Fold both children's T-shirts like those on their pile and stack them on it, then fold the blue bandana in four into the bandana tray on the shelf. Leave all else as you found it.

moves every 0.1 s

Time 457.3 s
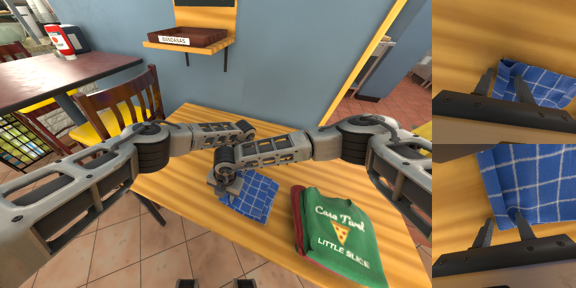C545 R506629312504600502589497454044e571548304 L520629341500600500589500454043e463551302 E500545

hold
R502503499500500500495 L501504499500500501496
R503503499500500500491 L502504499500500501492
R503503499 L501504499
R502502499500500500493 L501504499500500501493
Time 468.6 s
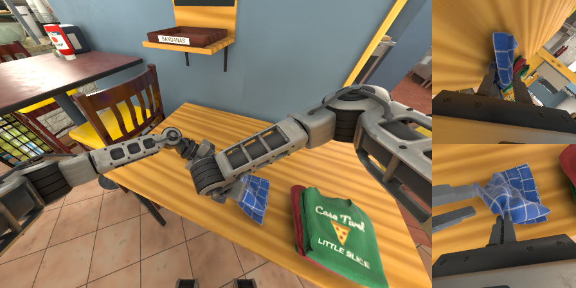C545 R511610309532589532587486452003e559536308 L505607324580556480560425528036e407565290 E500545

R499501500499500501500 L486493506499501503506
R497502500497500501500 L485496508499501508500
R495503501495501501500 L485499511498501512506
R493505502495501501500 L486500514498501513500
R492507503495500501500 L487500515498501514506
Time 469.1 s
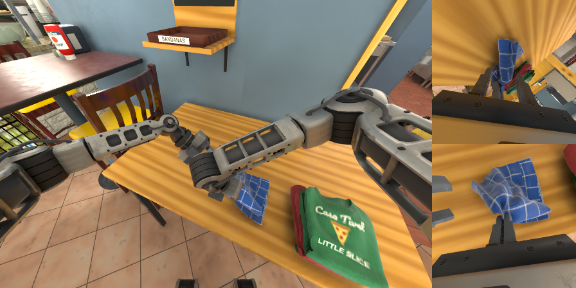C545 R509612310531592526587484452003e559537308 L498605330569569477572437529054e407559293 E500545

R491508504495500502500 L487501516498501514500
R490508504495501502500 L487501515497501514506
R490508504495501502500 L487501513498501514500
R490508505495500502500 L487501510497498514507
R491509504495500502500 L487502508496491512500
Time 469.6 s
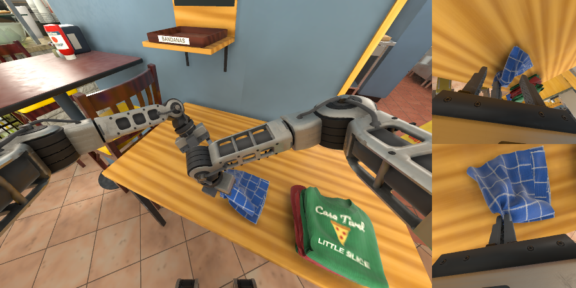C545 R504616312528595517587483453003e556540308 L491606337550583474585459533067e413551300 E500545

R491509503494501501500 L487503507496486511507
R491509503494501501500 L487503507496485511500
R492509503494501502500 L488503507496485510507
R493510504495501502500 L490503506496485510500
R493509504495500502500 L492504503496485510506
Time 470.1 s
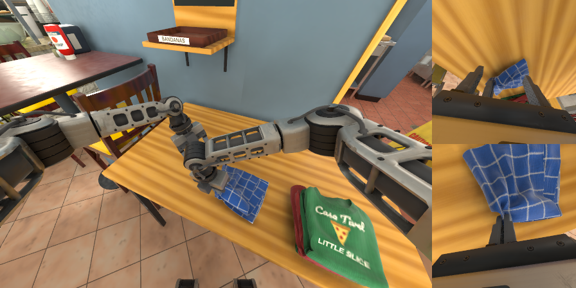C545 R499622314525597506586480454003e554544307 L484607341539590480578479559087e413547301 E500545

R493508503496500501500 L496503502496486509500
R494507502496500501500 L498503501497486508504
R494505502497500501500 L498503501498487507500
R495505503498501501500 L498503501498488507503
R495505502498501501500 L499503501499488506500
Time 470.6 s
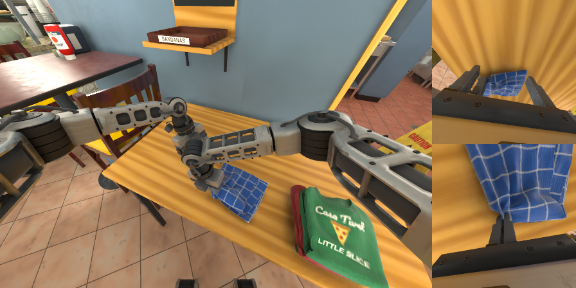C545 R496625315523597500586479454003e551547306 L483609341531594484563493578094e414545302 E500545

R496504501498500501500 L499503500499489506504
R496503501498500501500 L499503500499490505500
R497503501 L500502500498491504500
R497503502499500501500 L499502500499492504500
L499501501499494504500
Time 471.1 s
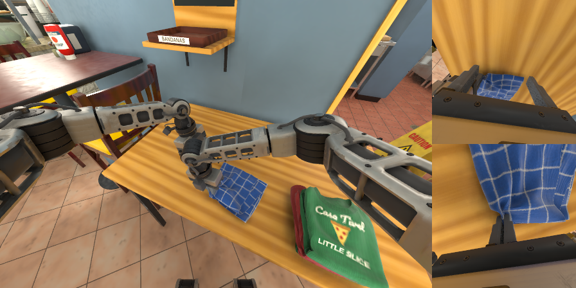C545 R494627316522598497587479455003e549549306 L482611341525596487549499587098e415543302 E500545

hold
L500500500500499500505
hold
hold
L500500500500500500497
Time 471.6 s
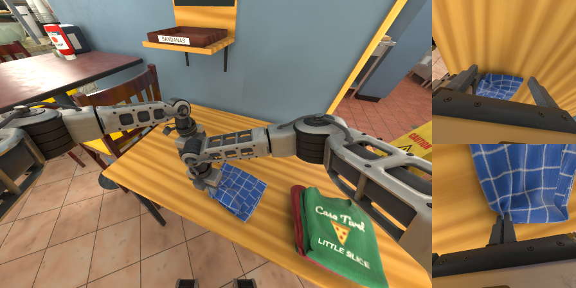C545 R494627316521598497587480455003e549549306 L482611341524596487547500588102e415543302 E500545

hold
hold
R500501499500501501514
R500502499500502503513
R500502499501502504500
R500502499502502504507
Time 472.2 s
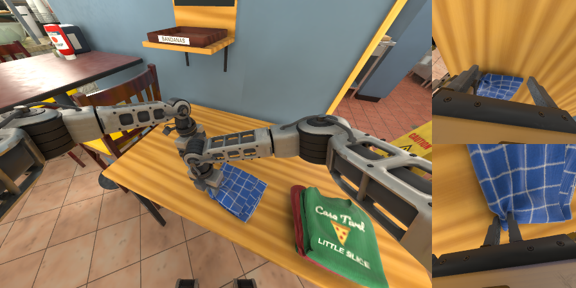C545 R494627316518598497586483453016e551549306 L482611341524596487547500588100e415543302 E500545

R500502498502502504500
R500501498501502504513
R500500499501502504500
R501500500501503504507
R501500499502503504500
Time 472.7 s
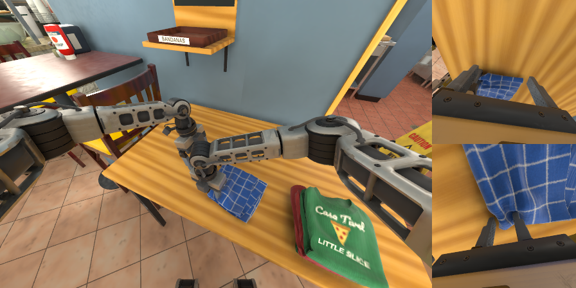C545 R494628315511599499585491449036e556550306 L482611341524596487547500588100e415543302 E500545

R500500499502502504506
R500500499501502504500
R500499499501502503507
R500499499502502503500
R500499499502502504506
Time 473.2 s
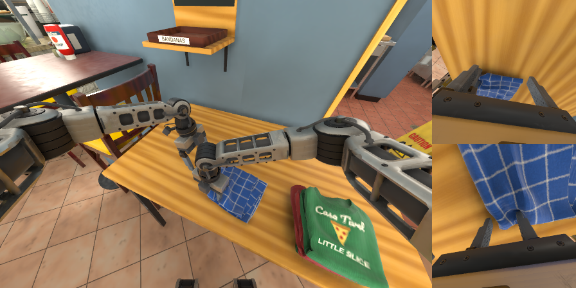C545 R494627315504600502584498445049e560550305 L482611341524596487547500588100e415543302 E500545

R501499499502502504500
R501499500502502503500
R500500500501501502500
R500500500500501501500
hold
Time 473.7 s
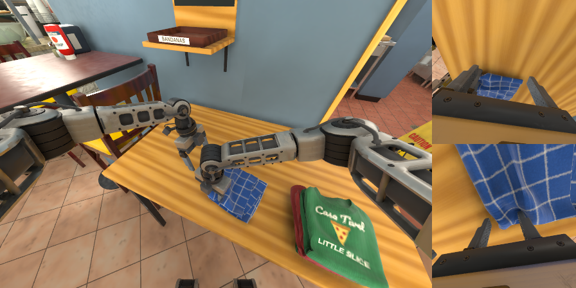C545 R495627314499600505582503443055e564550305 L482611341524596487547500588100e415543302 E500545

hold
R502500499500500500508
R504501497500500500515
R504501497500501500500
R504500497500501500508
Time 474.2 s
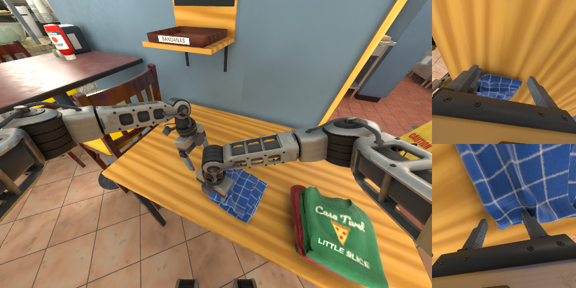C545 R496627313499600505581504442070e565550304 L482611341524596487547500588100e415543302 E500545

R504499497
R504499497500501500508
R504500497
R504500497501500501507
R504500496501500501500
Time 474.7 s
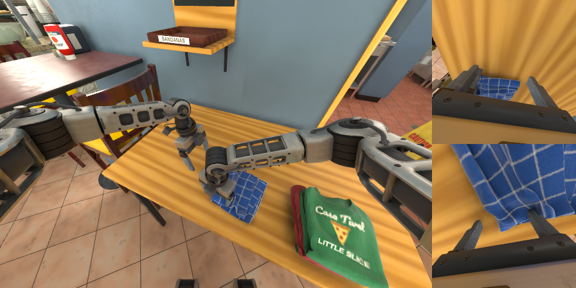C545 R498627312498600505581504441093e567550304 L482611341524596487547500588100e415543302 E500545

R504500497500501500508
R504500497
R504500497500501500507
R504500497
R503500498
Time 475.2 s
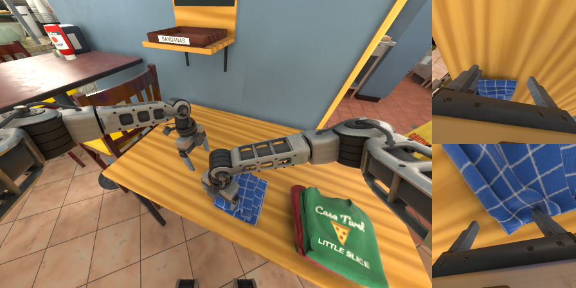C545 R500627310498600506580505440108e570550304 L482611341524596487547500588100e415543302 E500545

R502500498
hold
hold
hold
R500494500499499499500
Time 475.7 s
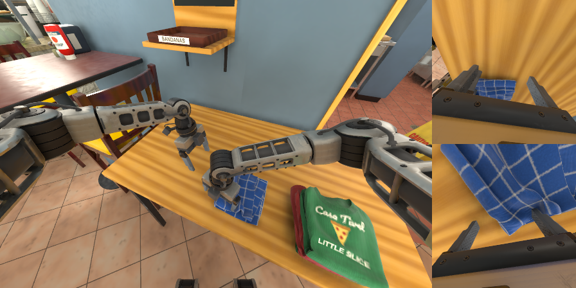C545 R501627310498600505580504440108e570550303 L482611341524596487547500588100e415543302 E500545

R500488500499498498494
R500484501499497497500
R500484501498496496494
R500484501497495495500
R499487500497495494491
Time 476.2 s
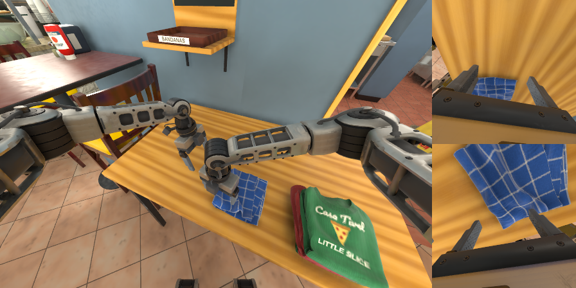C545 R501618310505600502584497446088e568545305 L482611341524596487547500588100e415543302 E500545

R499492500497495492500
R498496499496494490490
R498499498495492488500
R497500497495492487490
R495500497495493488500
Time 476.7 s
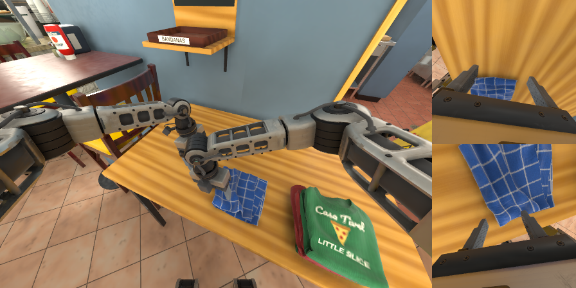C545 R500617309526596495587475458068e556543307 L482611341524596487547500588100e415543302 E500545

R493500496495493488493
R493500495496493488500
R494500496496494489494
R494501496497495491500
R494501497497495493500
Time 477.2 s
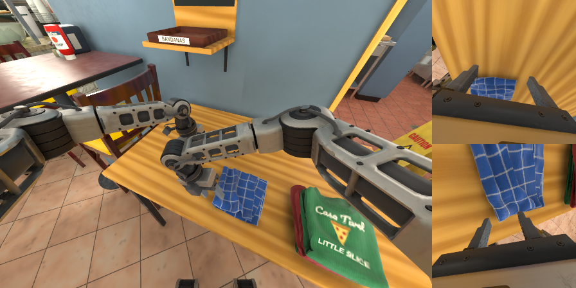C545 R496617307545589493584455471055e540544306 L482611341524596487547500588100e415543302 E500545

hold
R499500499
hold
hold
R502503500500500500503
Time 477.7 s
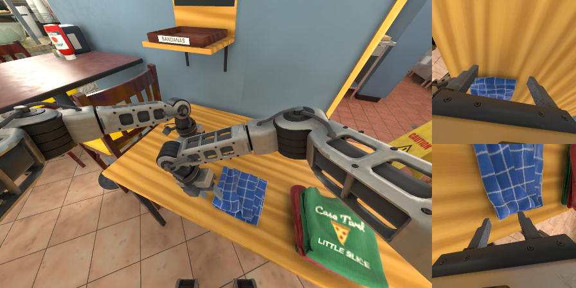C545 R495617306546588492584453473055e538545305 L482611341524596487547500588100e415543302 E500545

R504507499500500500494
R505509498
R505509497500500500496
R506510497
R506511498
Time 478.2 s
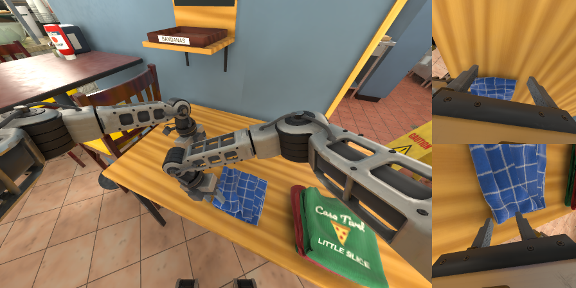C545 R498622305547588492584453473046e539547305 L482611341524596487547500588100e415543302 E500545

R505509498
R504507498
R502504499
R500501500500500500503
hold
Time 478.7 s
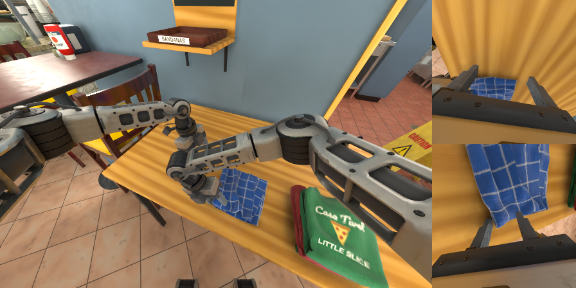C545 R500625305547588492584453473049e540548305 L482611341524596487547500588100e415543302 E500545

R500500500500500500495
hold
hold
R499500500500500500495
R499501500500500500490
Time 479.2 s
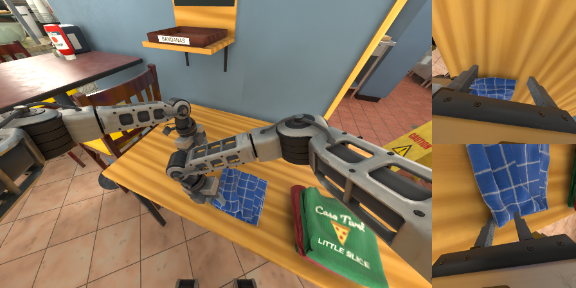C545 R499625305547588492584453473034e540548305 L482611341524596487547500588100e415543302 E500545

R499501500
R499501501500500500495
R498501501
R498501500500500500495
R498501500
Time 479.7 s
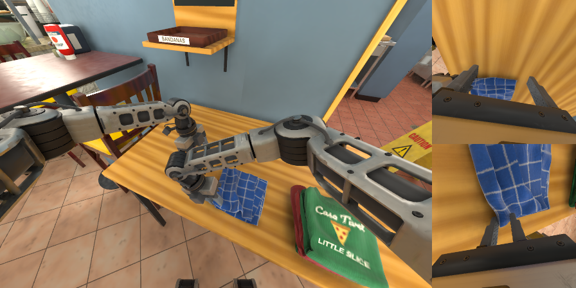C545 R499625305547588492584453473024e539549305 L482611341524596487547500588100e415543302 E500545

R498501501500500500493
R498502501
R498502500500500500496
R498501500
R498501501500500500496
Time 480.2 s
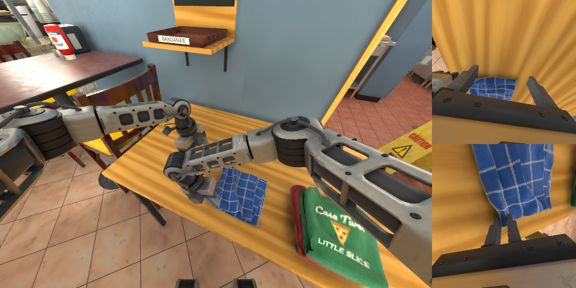C545 R498626305547588492584453473011e538549304 L482611341524596487547500588100e415543302 E500545

hold
R499502501500500500495
R498502501500500500495
hold
R498501500
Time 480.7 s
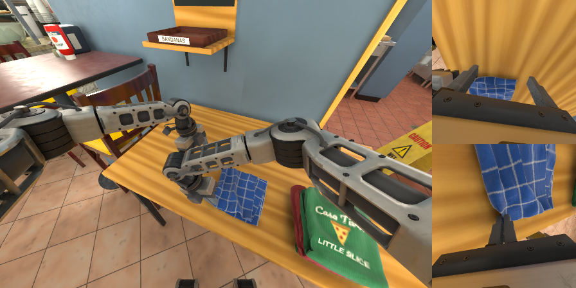C545 R497627306547588492584453473004e537550304 L482611341524596487547500588100e415543302 E500545

R498501500
R498501500
hold
hold
hold
R500499500 L501500502501503498497
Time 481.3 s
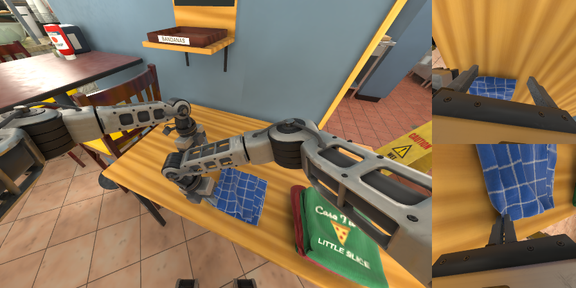C545 R496627306547588492584453473004e536550304 L482611341524596487547500588100e415543302 E500545

R500498500 L502499503501506496493
R500497500 L502498504501508495500
R500497500 L503498504502509495496
R500497500 L503498504502510495500
R499496500 L503498505502511494495
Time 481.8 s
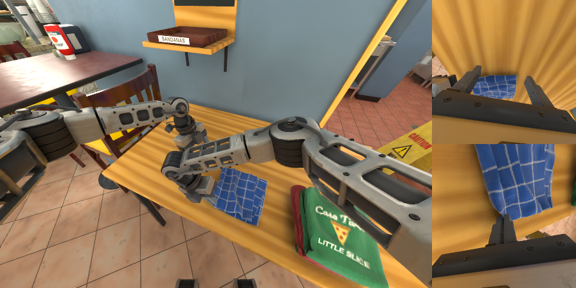C545 R496625306547588492584453473003e537549304 L484610343531594486559493580089e415544302 E500545

R499495500 L503499504502511493500
R499495500 L503499504502512493494
R500494500 L503498504503512492500
R500494501 L503497504503513492495
R499494501 L502498503503513492500
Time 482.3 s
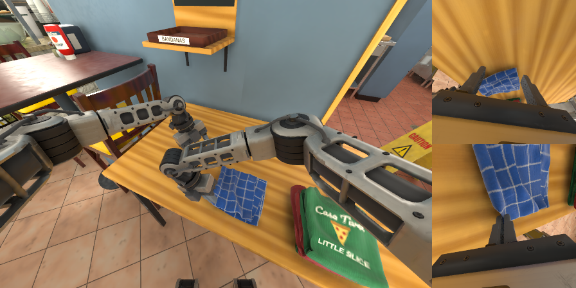C545 R496623306547588492584453473003e537548304 L485609346540590482574480564073e416547302 E500545

R499494501 L503498502503514492495
R499493500500500499500 L502498500503514491500
R499492500500500498500 L502499500504513490496
R499491500500500498500 L501499500505513489500
R500491500499500497500 L502499500506513489496
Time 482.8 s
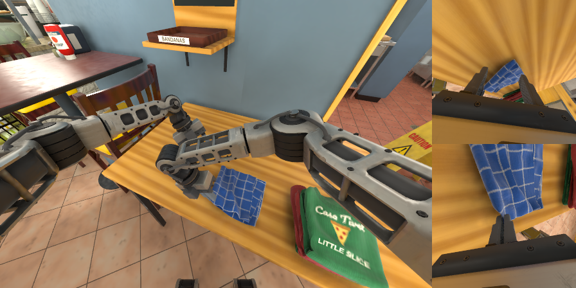C545 R495618306548587492583451473003e536546305 L486608346550583477583462542064e417551301 E500545

R500492501499500497500 L503499499506513489500
R500492501499500497500 L503500498506513489496
R500491500499500497500 L503500498506512489500
R499492500499500498500 L503500498506512489497
R499492500499500498500 L503500497505511490500
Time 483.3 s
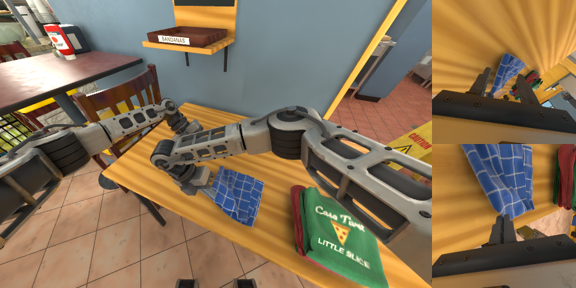C545 R495614306553584490580447474003e534544305 L488607345560575473580442517053e417555300 E500545

R499491501499500497500 L503500497505511491496
R499491500 L502500497505511491500
R499493500500500498500 L502501497504510491500
R500494500500501498500 L502501496504509492500
R499494500499500498500 L502501496504508493496
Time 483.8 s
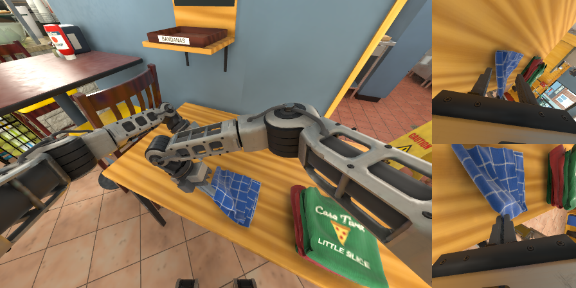C545 R495610306556582489578443474003e532542304 L489608343566567466570429496049e419558299 E500545

R499494501499500498500e494494499 L502501497503507494500
R499495501e494491500 L501501497503506494500
R500497501500500499500
hold
hold
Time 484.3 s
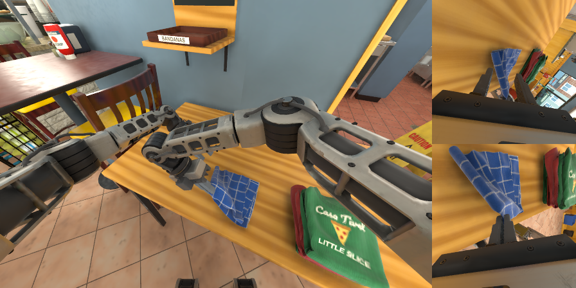C545 R495607307558581489577441475003e530539304 L490608342569563463563424488045e420559299 E500545

hold
R500498500502500500500 L499499499498500499500
R501495500503499499500 L499498499497499497503
R501492500504498498500 L499498498496498496500
R501491500505498498500 L498497498496497496495
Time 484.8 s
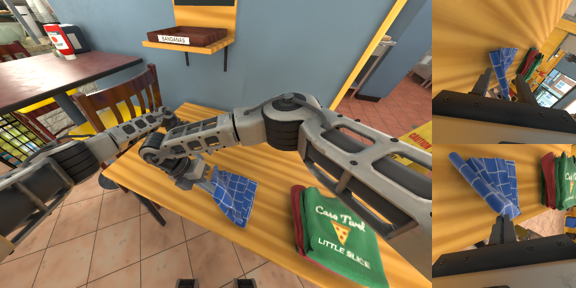C545 R495605307560580494576441473003e530537304 L489607342572558462560421493048e420560298 E500545

R501490500506498498500 L498496497495497496500
R502490500506498498500e496486500 L498496497494497495500
R502489500506498498500 L498496497494497495500
R501489500507498498500 L497496496494497494500
R501489500507498498500 L497496496495497494500
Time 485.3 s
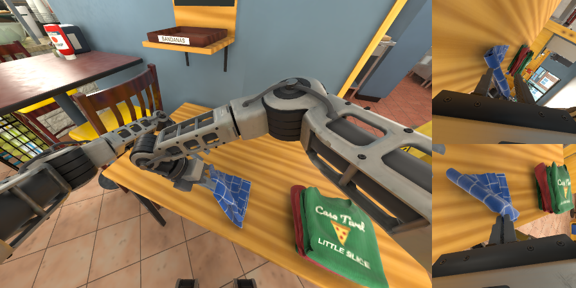C545 R495599307562578506575442469003e529531304 L488605340579547461553415505043e418563296 E500545

R501489500506498498500e495485498 L497496497495497495503
R501489500505498498500 L498496497495497496500
R501490500505498498500 L498497497495497496495
R500492500505499498500 L498497498496497496500
R500493500504499498500 L498498498496498497500
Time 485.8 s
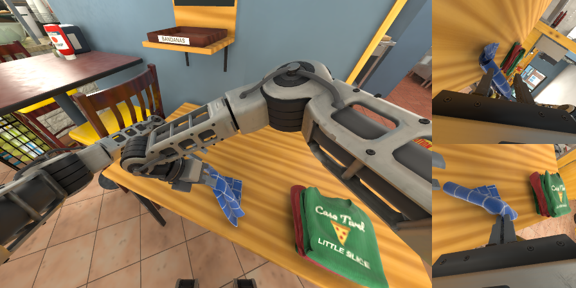C545 R496594307565575515574442465003e527526304 L487603338584537462545412515041e415565294 E500545

L499499499498499498500
hold
hold
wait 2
L497500498497498500500
L494499495493497501505
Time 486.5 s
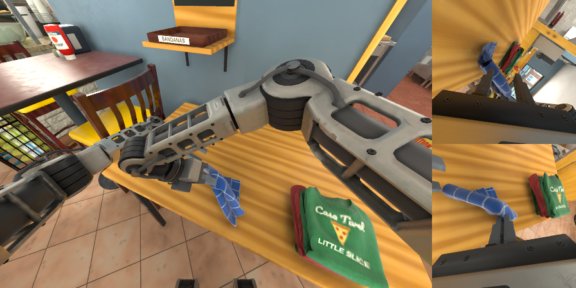C545 R496594307565574516574442465003e526525303 L486603338586535462544412518041e414566293 E500545

L492500493491495501500
L492500492491494501503
L492500491489494501500
L493499491488494501500
L494500492488493502500
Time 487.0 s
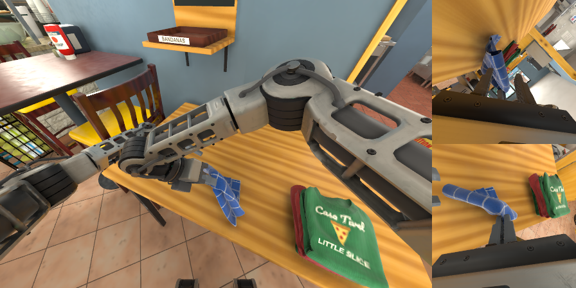C545 R496594307565574516574442465003e526525303 L482603334589530465543419539044e407568288 E500545

L494500492487492502504
L496501493486492501500
L497501495486492501503
L498500496486492502500
L499500498488493502500
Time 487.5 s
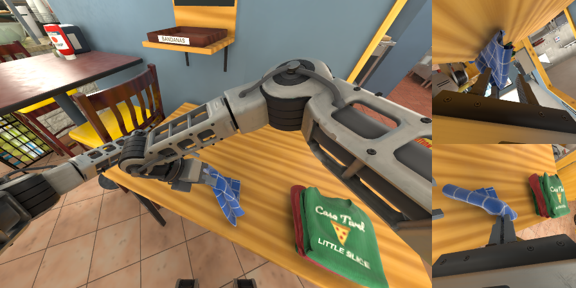C545 R496594307565574516574442465003e526525303 L480603330592525472538433564050e401569283 E500545

L502502498493495503500
L504504498498497504497
L507504498501498505500
L510504497502499505500
L511504496501499504500e498496502
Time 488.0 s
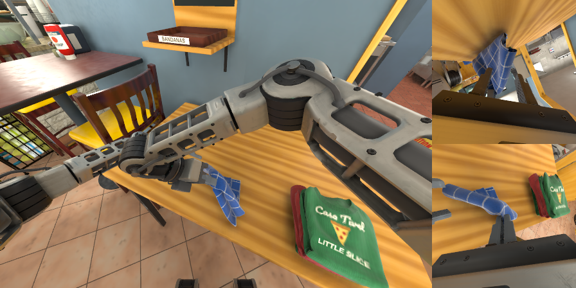C545 R496594307565574516574442465003e526525303 L483604329592531476539439569047e399568281 E500545

L511504496501499503500
L510503496501499503500
L509503497501499503503
L505502499
hold
